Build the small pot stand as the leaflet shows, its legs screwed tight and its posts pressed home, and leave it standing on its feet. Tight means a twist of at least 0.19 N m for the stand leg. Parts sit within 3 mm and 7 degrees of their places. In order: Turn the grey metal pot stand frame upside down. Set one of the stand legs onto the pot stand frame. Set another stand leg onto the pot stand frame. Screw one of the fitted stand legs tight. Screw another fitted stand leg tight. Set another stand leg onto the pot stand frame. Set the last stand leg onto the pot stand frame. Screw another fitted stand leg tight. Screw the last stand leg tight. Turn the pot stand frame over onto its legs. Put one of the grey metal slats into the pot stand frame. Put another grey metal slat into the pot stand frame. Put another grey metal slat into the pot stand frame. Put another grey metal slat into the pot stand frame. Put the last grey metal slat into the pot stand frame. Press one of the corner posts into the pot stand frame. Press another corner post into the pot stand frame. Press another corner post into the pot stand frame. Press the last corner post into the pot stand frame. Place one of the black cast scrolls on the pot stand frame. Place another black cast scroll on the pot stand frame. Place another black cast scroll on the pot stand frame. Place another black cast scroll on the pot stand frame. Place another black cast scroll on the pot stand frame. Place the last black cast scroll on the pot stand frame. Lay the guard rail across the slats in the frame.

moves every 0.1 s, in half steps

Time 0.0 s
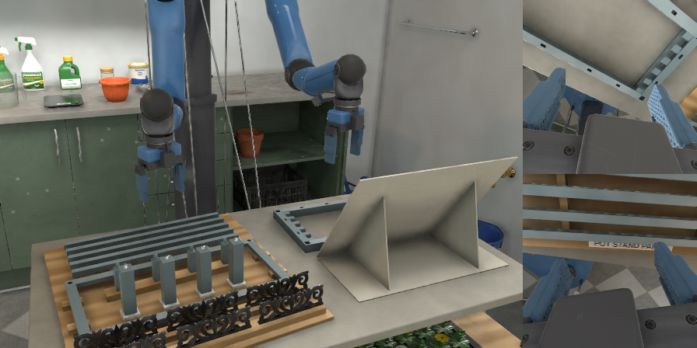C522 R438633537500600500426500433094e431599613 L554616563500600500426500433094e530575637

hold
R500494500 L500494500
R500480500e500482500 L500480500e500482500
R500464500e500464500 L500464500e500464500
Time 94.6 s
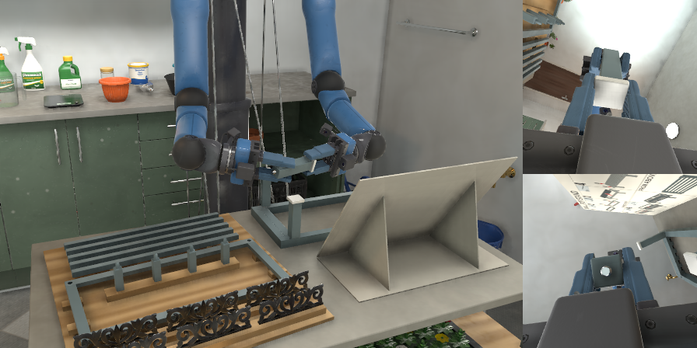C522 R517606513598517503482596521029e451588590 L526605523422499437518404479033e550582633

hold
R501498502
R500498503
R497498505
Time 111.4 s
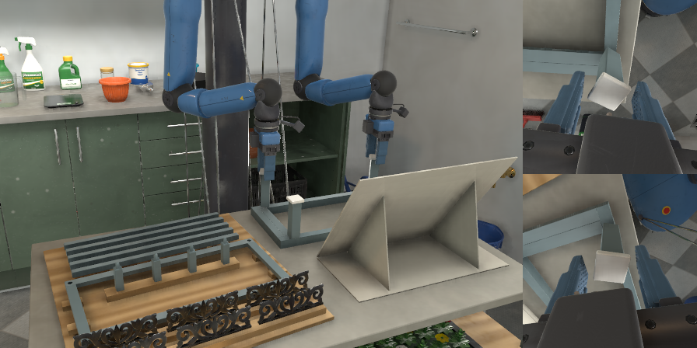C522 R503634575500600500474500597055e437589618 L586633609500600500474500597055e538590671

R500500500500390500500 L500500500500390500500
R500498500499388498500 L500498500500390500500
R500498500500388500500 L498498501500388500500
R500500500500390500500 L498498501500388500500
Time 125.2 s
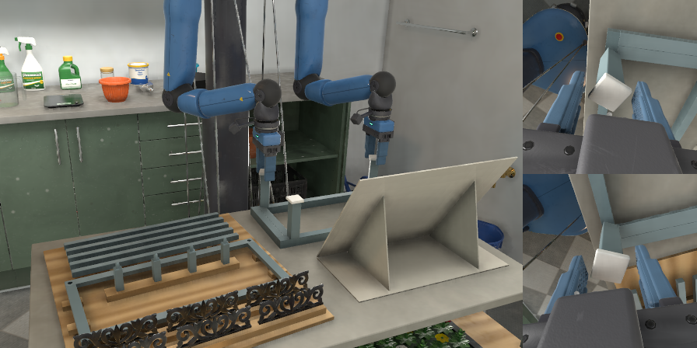C522 R503634575500600501543501410055e437589619 L587634610500600500543500410055e538590672

R500500500499390498500 L500500500500390500500
R500500500499390498500 L500500500500390500500
R498498501500388500500 L500500500500388500500
R500498500500396500460 L500498500500396500460
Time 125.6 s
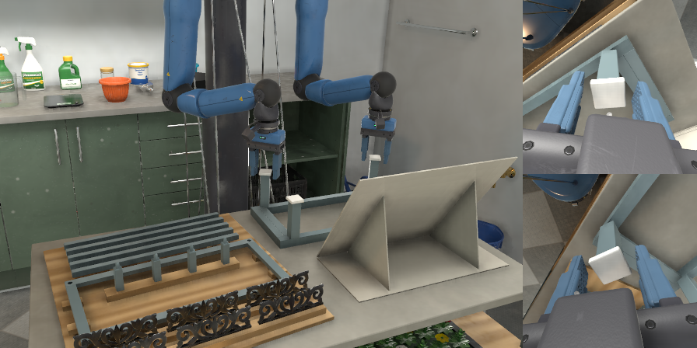C522 R503634575500600501596500472055e437589619 L586634610500600501596500473055e538590671

R500500500500436500460 L500498500500438500460
R500500500500480500460 L500500500500480500460
R500500500500498500460
R500500500500500500463 L500500500500500500460
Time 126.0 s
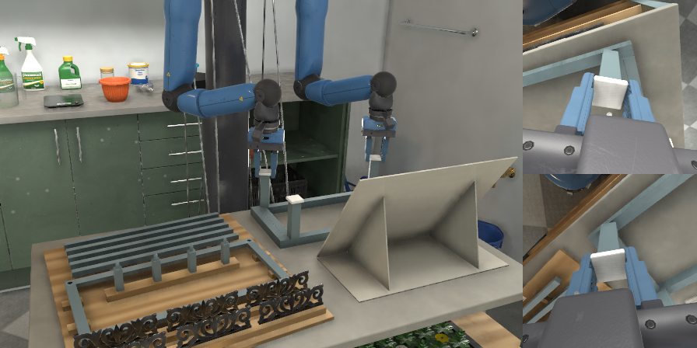C522 R503634575500600501600500491033e437589619 L586634610500600501600500490033e538590671

L500500500500500500464
hold
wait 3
R500500500500548500500 L502500499500548500500
R500500500500596500500 L502500499500596500500
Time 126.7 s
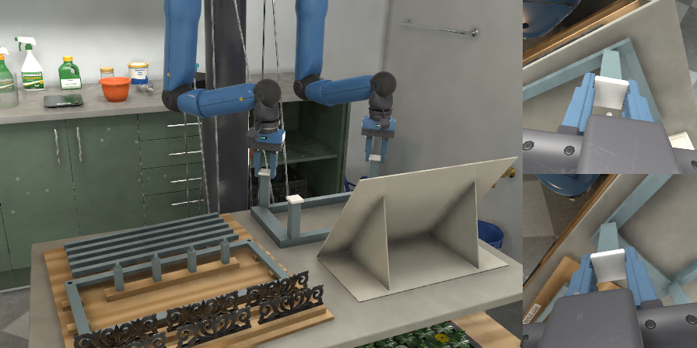C522 R503634575500600501594500466033e437589619 L586634610500600501594500466033e538590671

R500500500500610500500 L500500500499610498500
R500500500500610500500 L500500500500612500500
R499500498500612500500 L500500500500612500500
R499500498500612500500 L500498500500612500500
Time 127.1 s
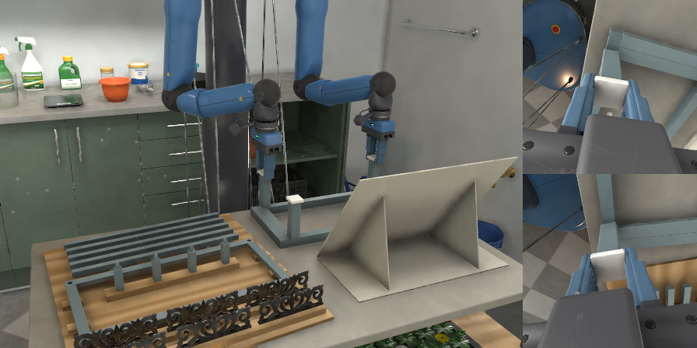C522 R503634575501600500536500407033e437589619 L587634610500600500536500407033e538590671

R500500500500610500500 L500500500500610500500
R500500500500610500500 L500500500500610500500
R500500500500612500500 L500500500500612500500
R500500500500612500500 L500500500500612500500
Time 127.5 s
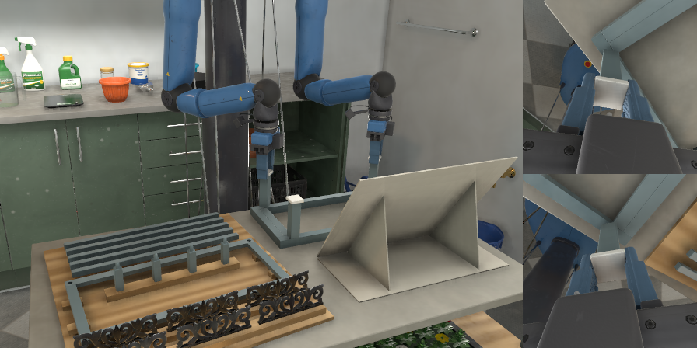C522 R503634576501600500463500407033e437589619 L587634610501600500463500407033e538590672

R499500498500612500500 L500500500500610500500
R499500498500612500500 L500500500500610500500
R499500498500612500500 L500500500500612500500
R499500498500610500500 L500500500500612500500
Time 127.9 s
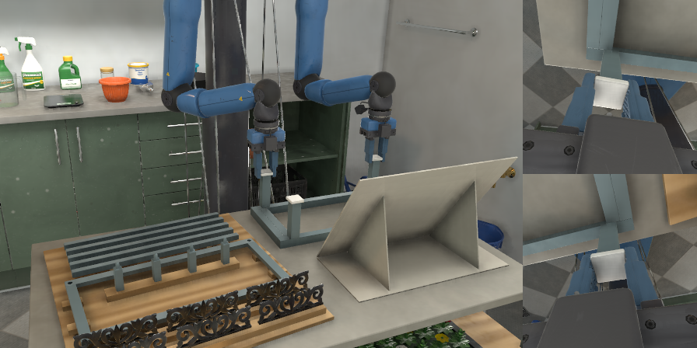C522 R503634576500600499402500478033e437589619 L587634609500600500402500478033e538590672

R499500498500610500500 L501500502500612500500
R499500498500612500500 L501500502500610500500
R499500498500612500500 L501500502500610500500
R499500498500612500500 L501500502500612500500
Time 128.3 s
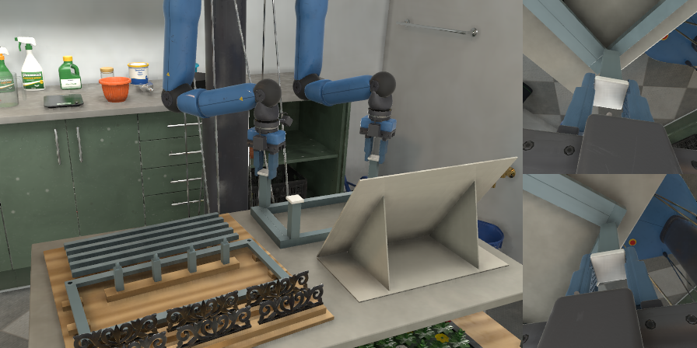C522 R503634575500600499419500559033e437589619 L586634609500600499419500559033e538590672

R499500498500612500500 L501500502500612500500
R499500498500610500500 L501500502500610500500
R499500498500610500500 L503500500500610500500
R499500498500604500522 L504500502500604500522
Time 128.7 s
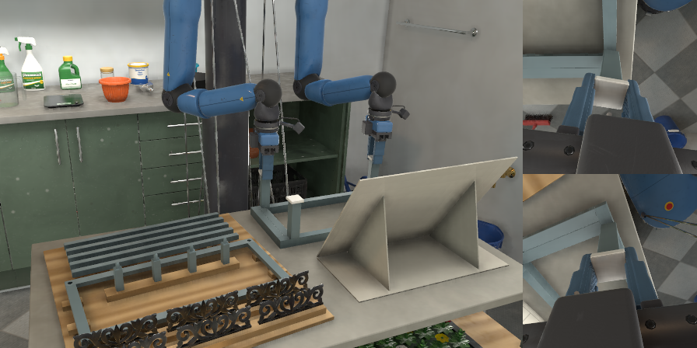C522 R503634575500600500491500600033e437589618 L586634610499600500491500600033e538590672

R497500500500564500500 L504500502500564500500
R497500500500522500500
R500500500 L500500500500504500500
hold
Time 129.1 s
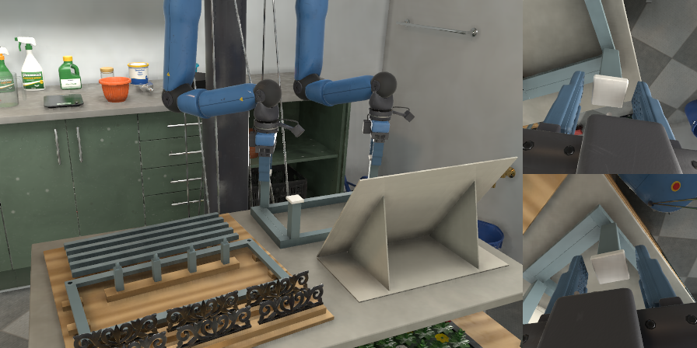C522 R503634575499600500510500599055e437589619 L586634610499600500510500599055e538590671

hold
R500500500500492500500 L500498500500490500500
R500500500500452500500 L500500500500452500500
R500498500500410500500 L500500500500410500500
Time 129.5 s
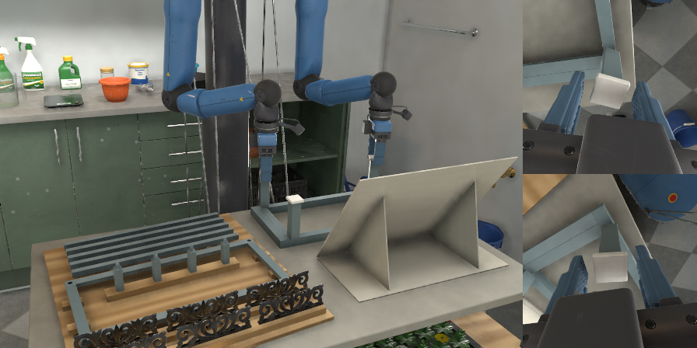C522 R503634575499600500484500599055e437589619 L586634610500600500484500599055e538590671

R500498500500392500500 L500500500500392500500
R500498500500388500500 L500500500500390500500
R498500501500390500500 L500500500500390500500
R498500501500390500500 L499500498500388500500
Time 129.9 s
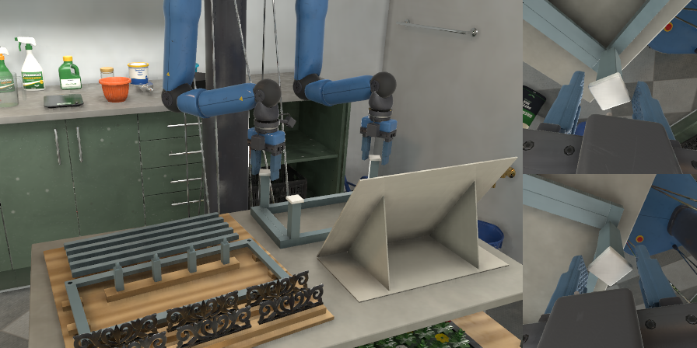C522 R503634575500600499415500553055e437589619 L587634609500600499415500553055e538590672

R500500500500388500500 L499498498500388500500
R500500500500388500500 L500498500500390500500
R500500500500390500500 L500500500500390500500
R500500500500390500500 L498500501500390500500
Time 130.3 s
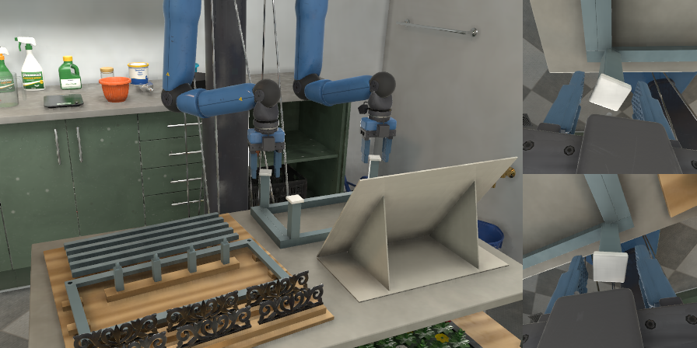C522 R503634575501600499404500471055e437589619 L587634609501600500404500471055e538590672

R500500500500388500500 L500500500500388500500
R498500501501388502500 L501498502500388500500
R500500500501390502500 L501498502498390501500
R502500499500390500500 L500500500498390501500
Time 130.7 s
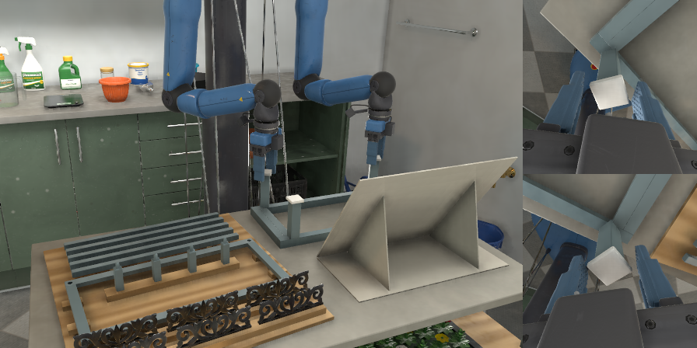C522 R503634575500600500459500409055e437589619 L587634610500600500459500409055e538590672

R500498500499390498500 L500502500500388500500
R498498501500390500500 L500500500500388500500
R500500500500388500500 L500500500500390500500
R502500499500388500500 L500500500500390500500
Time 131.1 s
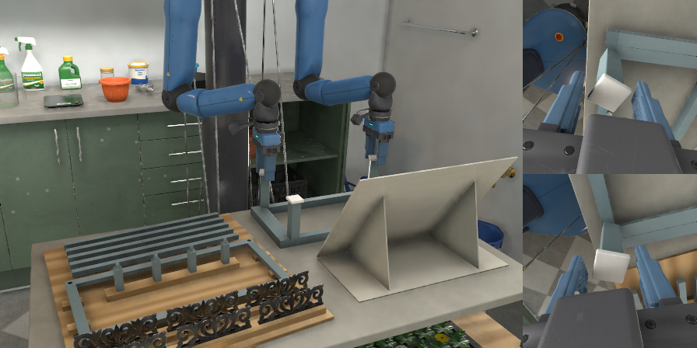C522 R503634576500600501543500410055e437589619 L587634610500600500543500410055e538590672

R500500500500390500500 L498498501500390500500
R500500500500390500500 L500498500500390500500
R500500500500388500500 L500500500500388500500
R500500500500396500460 L500500500500396500460
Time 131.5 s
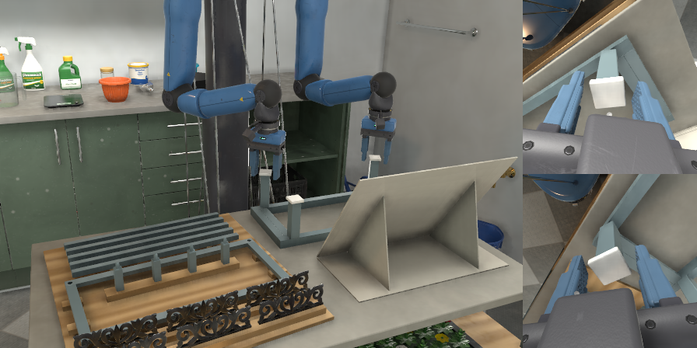C522 R503634575500600501596501472055e437589618 L586634610500600501596500472055e538590671

R498500501500438500460 L500500500500436500460
R498498501499480498460 L500498500500478500460
R500498500
R500500500500500500460 L500500500500502500460
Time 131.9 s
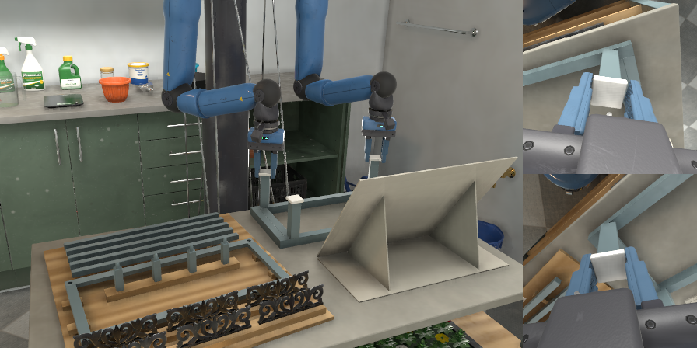C522 R503634575500600500600500490034e437589619 L586634610500600501600500491033e538590671

R498500501501500502466 L500500500500502500462
hold
hold
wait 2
L502500499500548500500
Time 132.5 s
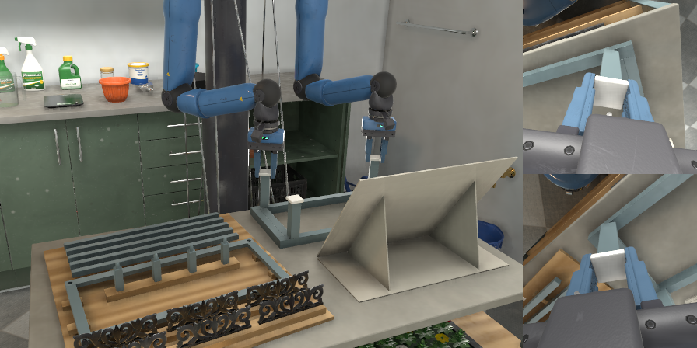C522 R503634576500600500600500490033e437589619 L586634610500600501600500490033e538590671

L502500499500594500500
L503500500500610500500
L501500502500612500500
L501500502500612500500
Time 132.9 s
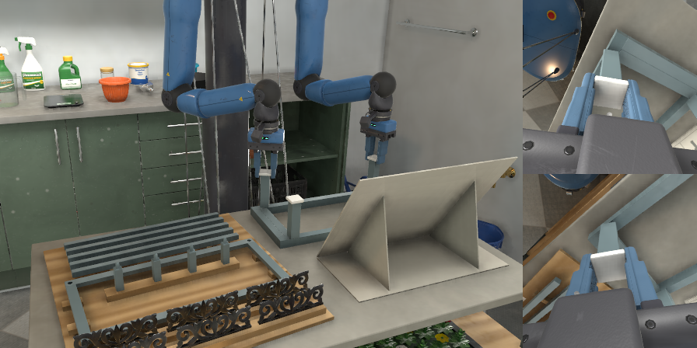C522 R503634575500600500600500490033e437589619 L587634610500600501556500417033e538590671

L501500502500614500500
L501500502500612500500
L501500502500610500500
L501500502500612500500
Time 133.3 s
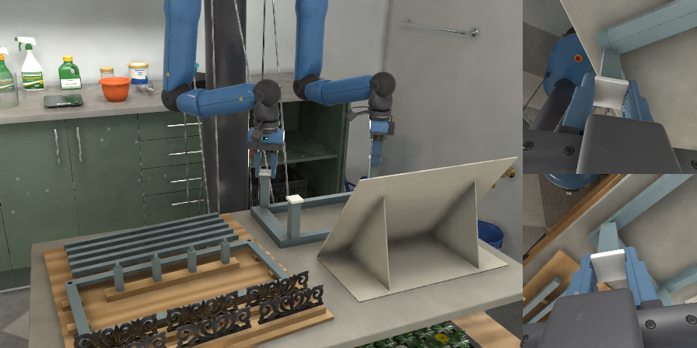C522 R503634575500600500600500490033e437589619 L587634610501600500483500401033e538590672

L501500502500612500500
L501500502500610500500
L503500503500610500500
L503500503500612500500
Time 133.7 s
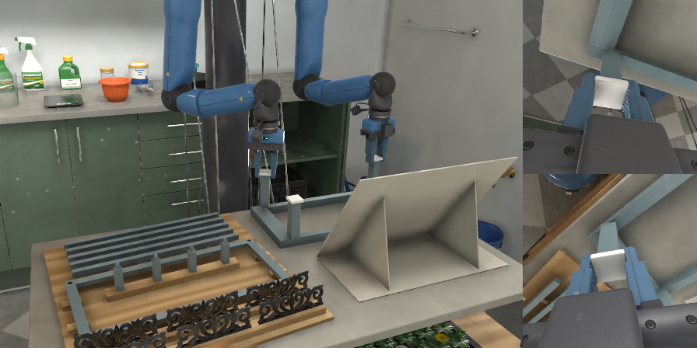C522 R503634575500600500600500490033e437589619 L587634609500600500410500457033e538590672

L503500500500612500500
L503500500500612500500
L504500502500610500500
L504500502500610500500
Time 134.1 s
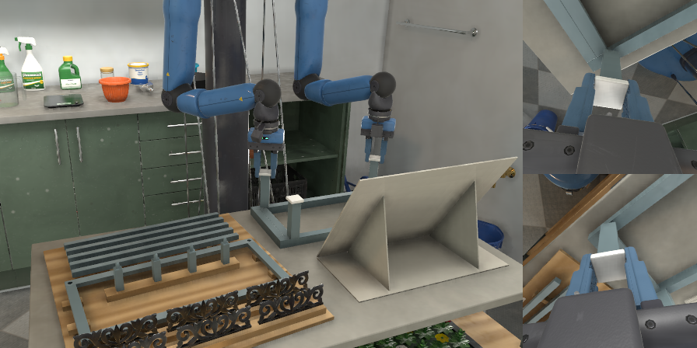C522 R503634576500600500600500490033e437589619 L586634609500600499409500540033e538590672

L503500500500612500500
L503500500500612500500
L503500500500612500500
L503500500500612500500
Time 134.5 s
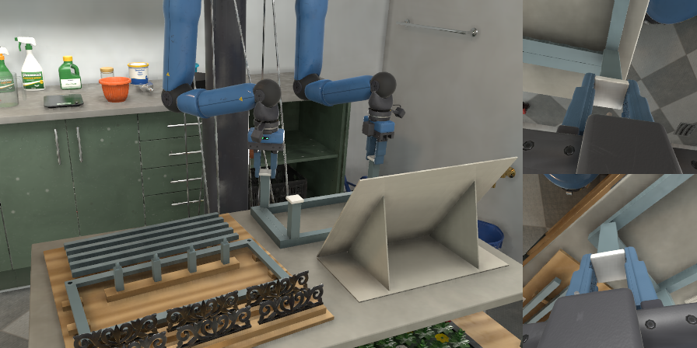C522 R503634576500600500600500490033e437589619 L586634609499600499461500592033e538590672

L503500500500604500522
L503500500500562500500
L503500500500520500500
hold
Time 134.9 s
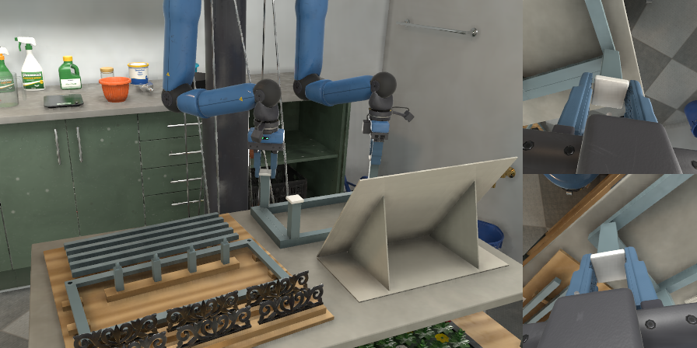C522 R503634576500600500600500490033e437589619 L586634610499600500510500600046e538590671

L502500499500500500500
hold
L498500501500492500500
L498500501500456500500
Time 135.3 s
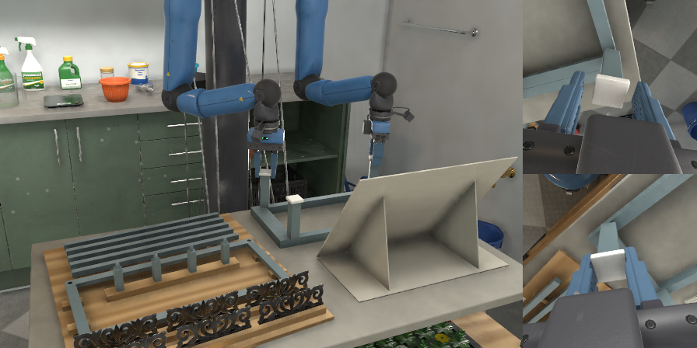C522 R503634576500600500600500490033e437589619 L586634610499600500502500600055e538590671

L500500500500418500500
L500500500500402500500
L500500500500400500500
L500500500500398500500
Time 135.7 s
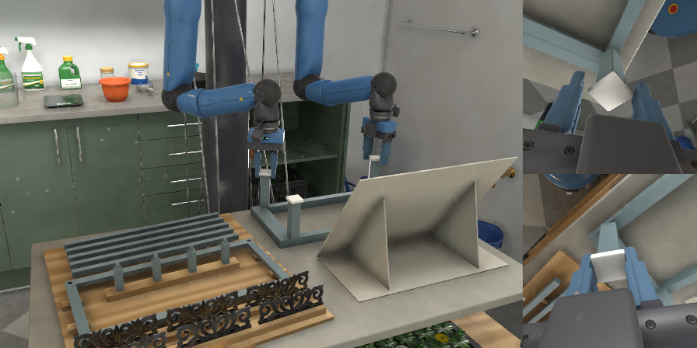C522 R503634576500600500600500490033e437589619 L587635609500600499434500575055e538590672

L500498500500398500500
L498498501500398500500
L498498501500398500500
L500500500500398500500
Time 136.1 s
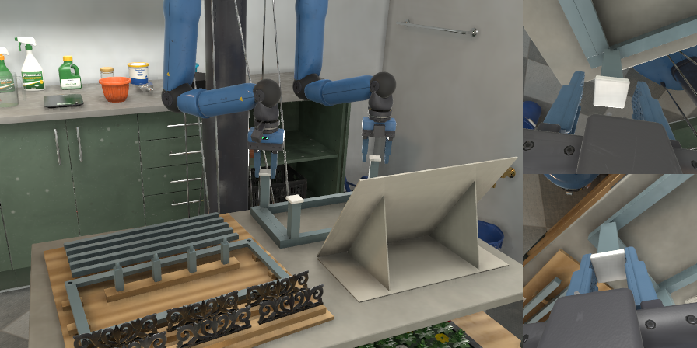C522 R503634576500600500600500490033e437589619 L587634609500600499400500506055e538590672

L500500500500400500500
L500500500500400500500
L498500501500398500500
L498498501500398500500
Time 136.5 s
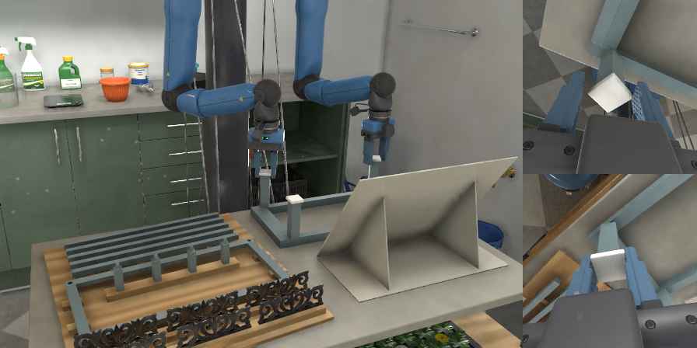C522 R503634576500600500600500490033e437589619 L587635610501600500425501434055e538590672

L500498500500398500500
L500498500498398501500
L500500500498406501460
L500500500500442500460
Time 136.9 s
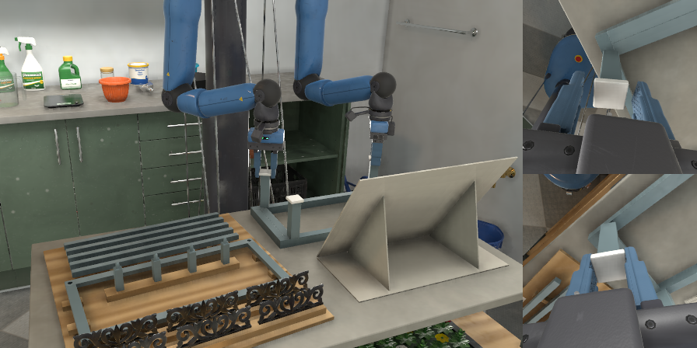C522 R503634576500600500600500490033e437589619 L587634610500600500487500401055e538590672

L499498498500480500460
hold
L498500501500500500460
L498500501500500500463
